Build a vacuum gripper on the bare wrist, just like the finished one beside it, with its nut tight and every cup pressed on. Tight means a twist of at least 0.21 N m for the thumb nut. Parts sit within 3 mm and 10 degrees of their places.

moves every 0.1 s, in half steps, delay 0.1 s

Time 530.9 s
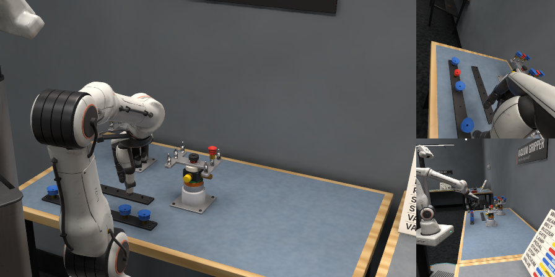C524 R440704617500600499462501592033t521529677i522604678m509562606r486558593l470556585e433602496

R498546498
R500542498500500500500
R502532498
R502518498
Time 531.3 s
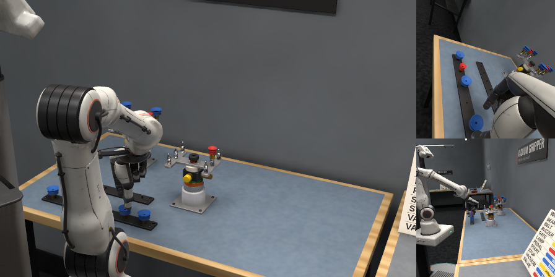C524 R439714617500600499462501592033t521529677i522604678m509562606r486558593l470556585e435601500

hold
hold
hold
R500500500
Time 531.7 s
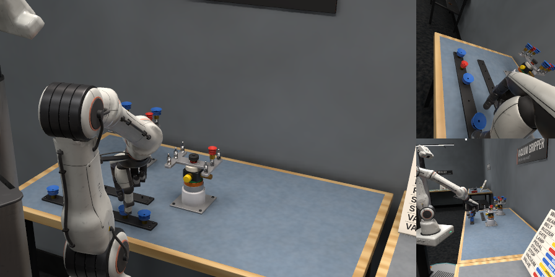C524 R439715617500600500462500592033t521529677i522604678m509562606r486558593l470556585e435601501

hold
R502504500
R504508499
R504514499
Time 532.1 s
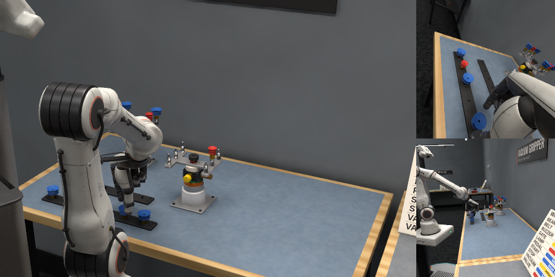C524 R439716617500600500462500592033t521529677i522604678m509562606r486558593l470556585e435601501

R502518500
R502520500
R502518500
R502514498
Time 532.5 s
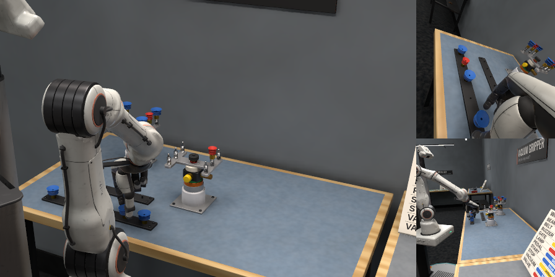C524 R440721617500600499462501592033t521529677i522604678m509562606r486558593l470556585e436600505

R502510498
hold
hold
hold
